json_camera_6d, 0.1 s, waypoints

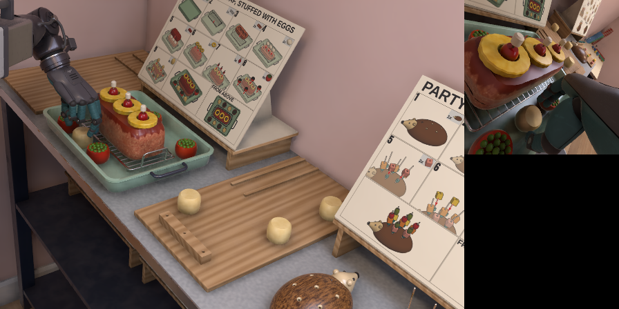R -339 -65 1332, -14 87 48, 87 34 -37, 53, tips 15 14 122, 24 81 123, 7 81 123, -9 31 78, -18 32 70. Base. Camera 731, 12 -85 -52
{"arm": {"position": [-0.339, -0.065, 1.332], "rotation": [0.480, -0.362, 0.799, 0.866, 0.342, -0.365], "gripper": 0.053, "thumb": [0.015, 0.014, 0.122], "index": [0.024, 0.081, 0.123], "middle": [0.007, 0.081, 0.123], "ring": [-0.009, 0.031, 0.078], "little": [-0.018, 0.032, 0.070]}, "base": [0.000, 0.000, 0.000]}

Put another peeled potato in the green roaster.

{"arm": {"position": [-0.337, -0.075, 1.326], "rotation": [0.481, -0.367, 0.796, 0.866, 0.340, -0.366], "gripper": 0.054, "thumb": [0.015, 0.014, 0.122], "index": [0.024, 0.081, 0.123], "middle": [0.006, 0.081, 0.123], "ring": [-0.009, 0.031, 0.078], "little": [-0.018, 0.032, 0.070]}, "base": [0.000, 0.000, 0.000]}
